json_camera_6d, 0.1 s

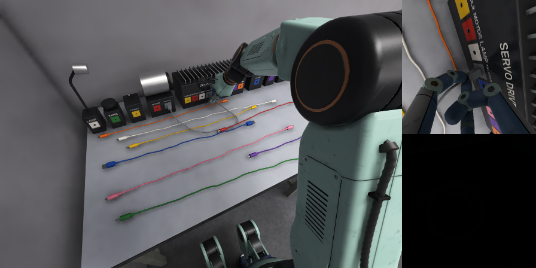R 54 -170 701, -33 20 92, 41 -85 34, 12, tips 0 -13 147, -18 -10 95, -8 0 143. Base. Camera 466, 0 -67 -75
{"arm": {"position": [0.054, -0.170, 0.701], "rotation": [-0.850, -0.487, -0.200, 0.407, -0.850, 0.336], "gripper": 0.012, "thumb": [0.000, -0.013, 0.147], "index": [-0.018, -0.010, 0.095], "middle": [-0.008, 0.000, 0.143]}, "base": [0.000, 0.000, 0.000]}

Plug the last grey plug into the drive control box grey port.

{"arm": {"position": [0.052, -0.174, 0.705], "rotation": [-0.849, -0.488, -0.203, 0.409, -0.850, 0.333], "gripper": 0.000, "thumb": [0.000, -0.010, 0.146], "index": [-0.018, -0.010, 0.096], "middle": [0.000, 0.000, 0.140]}, "base": [0.000, 0.000, 0.000]}
